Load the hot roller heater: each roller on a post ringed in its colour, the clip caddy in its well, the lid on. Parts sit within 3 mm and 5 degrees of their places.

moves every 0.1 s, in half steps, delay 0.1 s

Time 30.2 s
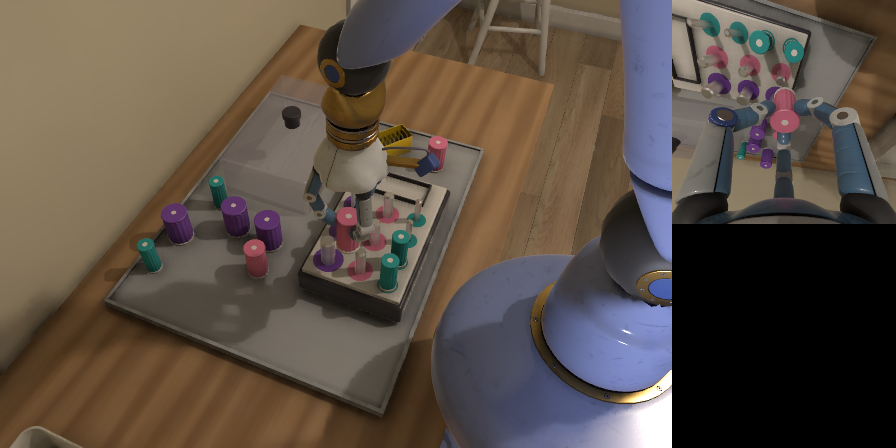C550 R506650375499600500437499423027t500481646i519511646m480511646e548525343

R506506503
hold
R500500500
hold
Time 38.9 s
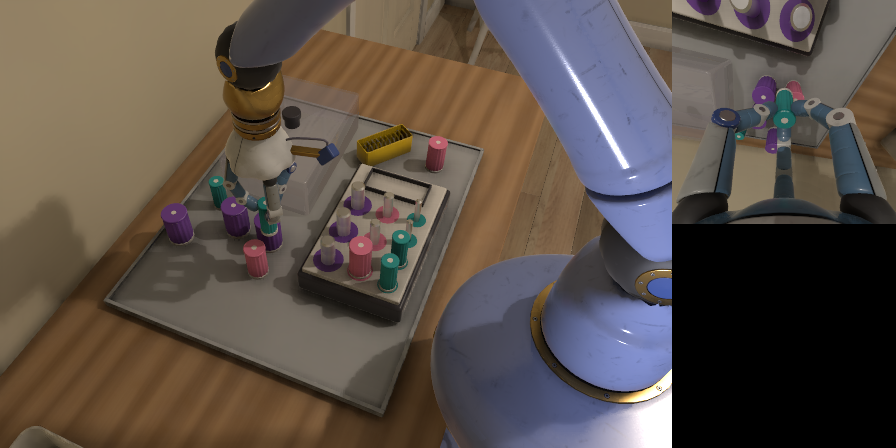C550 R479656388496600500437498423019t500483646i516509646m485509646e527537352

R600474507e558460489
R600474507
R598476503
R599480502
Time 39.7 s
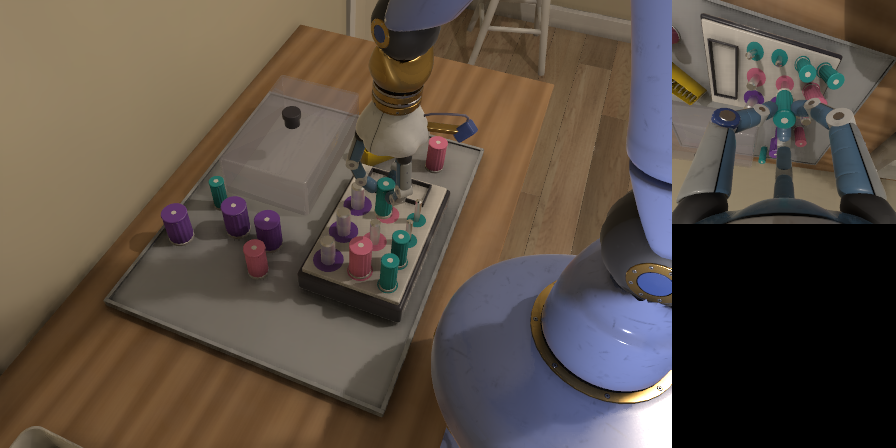C550 R521648389497600500437498423019t500483646i516509646m485509646e554523347

R538514507
R515514503
R504506503
hold
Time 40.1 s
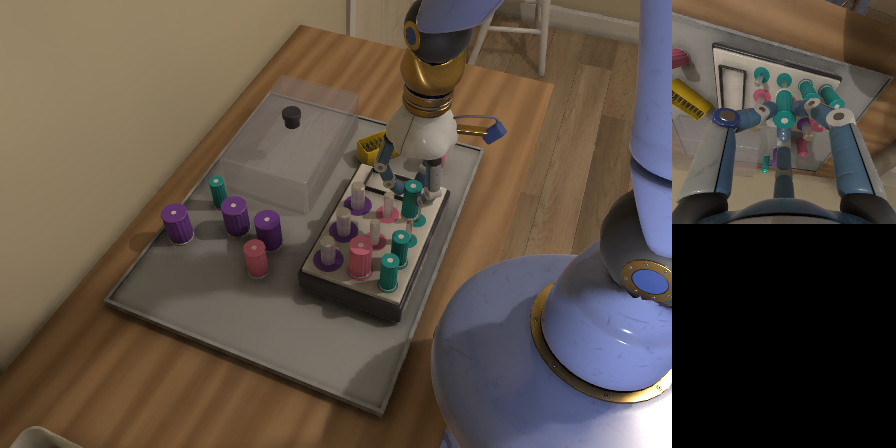C550 R526651390498600499437498423019t500483646i516509646m485508646e554524348

hold
hold
R502506499501500497500
R501514497
R501522497
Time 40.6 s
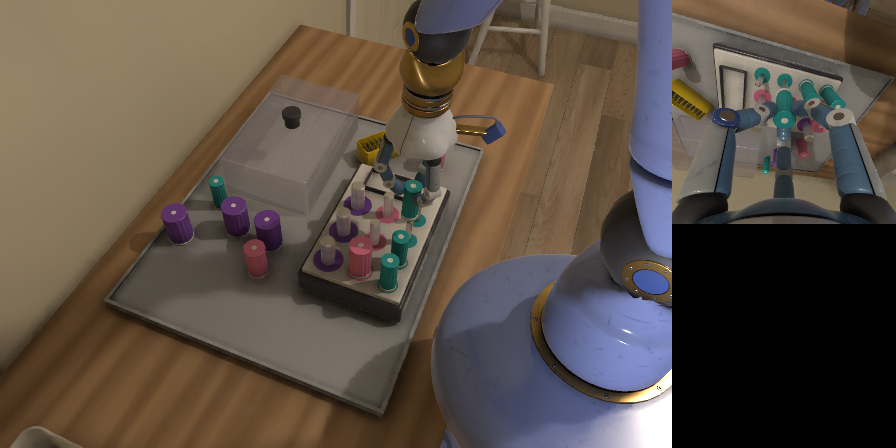C550 R526652390499600500437499423019t500483646i516509646m485508646e553524349

R502526499
R500534500
R501542497
R501542497
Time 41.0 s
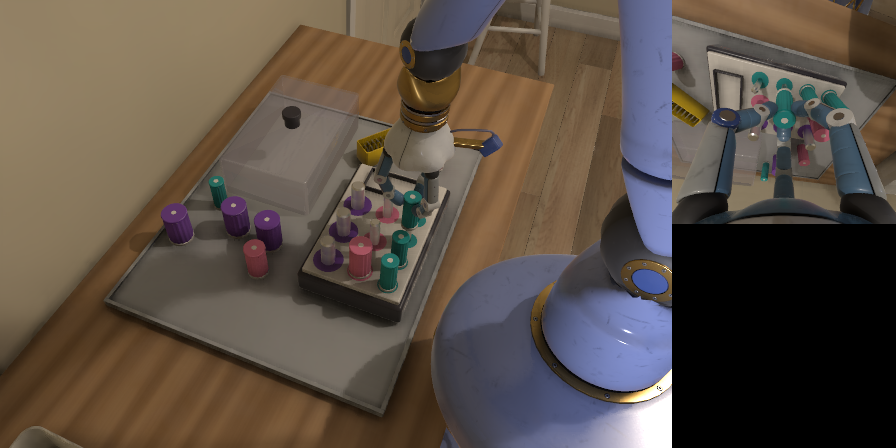C550 R526658390499600500437499423019t500483646i516509646m485508646e548527354

R504538498
R502526499
R499514498
R499506498
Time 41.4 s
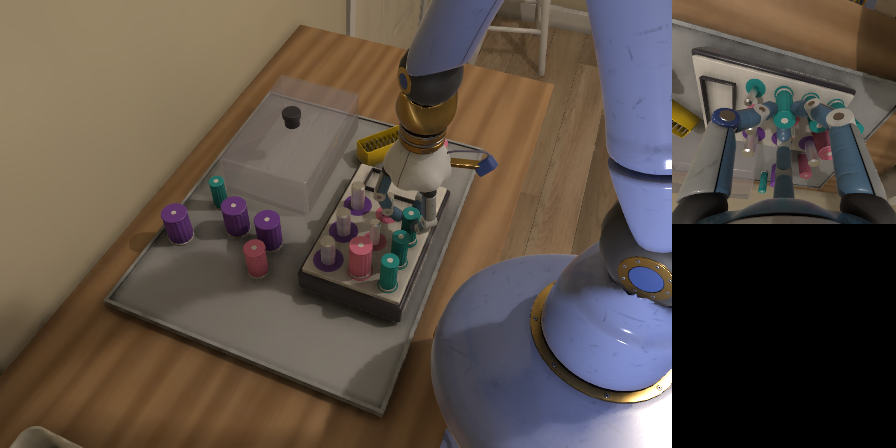C550 R527666390499600500437499423019t500483646i516509646m485508646e544530358

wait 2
Rt500510495i487492493m512492493
R498502501t500501500i499500500m501500500
R498500501t500499500i501501500m499500500
R500496500t500499500i501501500m499501500
R500488500t500498500i501501500m499501500
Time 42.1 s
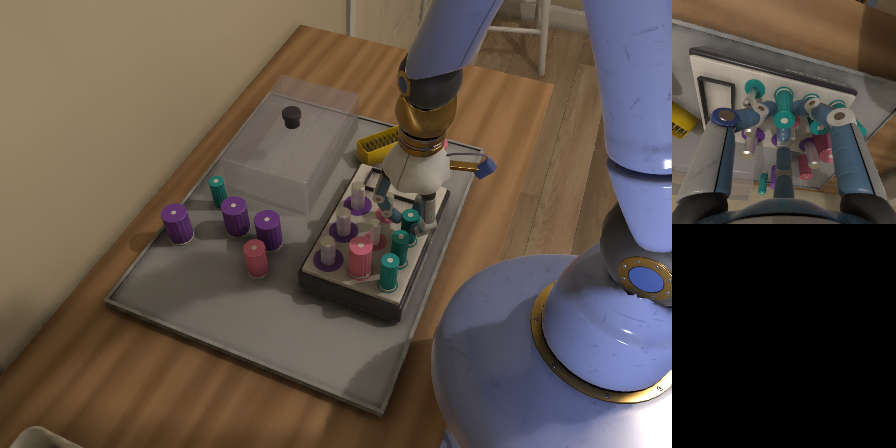C550 R526666390499600500437499423023t500481646i517510646m483509646e544530358

R499476503t500498500i502501500m498501500
R504464511500504500500t500495500i504503500m495503500
R511460524500508500500i504502500m496503500
R517470548500516500500e509496500
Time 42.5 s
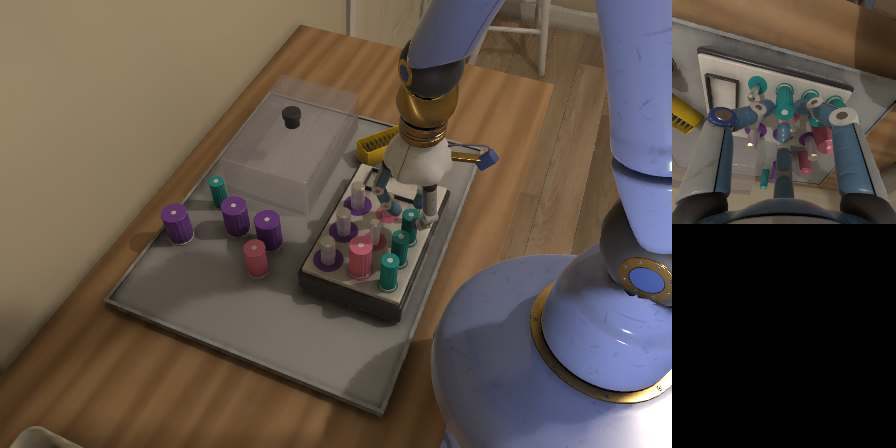C550 R527660391499600500435499424030t500477646i520512646m480511646e549527355

R522482573500524500500e495508521
R526496588499530498500t500499500e488520541
R528506596500532500500e485528552
R530514595500532500500e486532558
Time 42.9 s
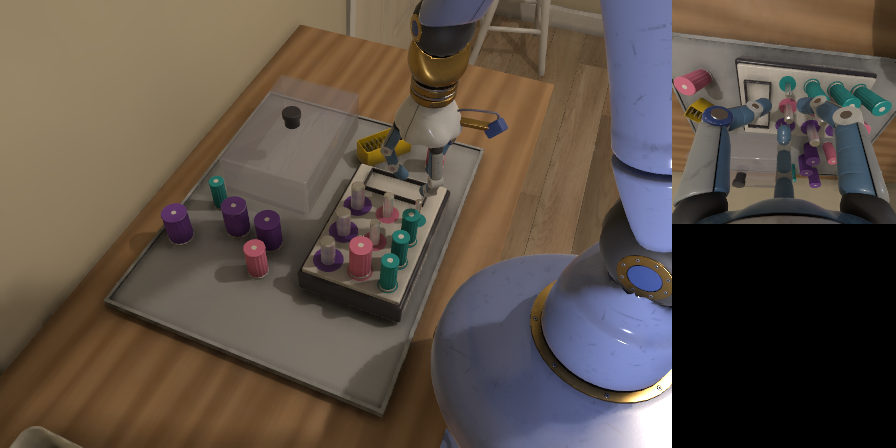C550 R532657407499600499422499437034t500475646i522512646m478513646e547531362

R533516594502532499500e490534560
R536516594502532499500e492538559
R536518594503532501500e493542558
R532524592503530501500
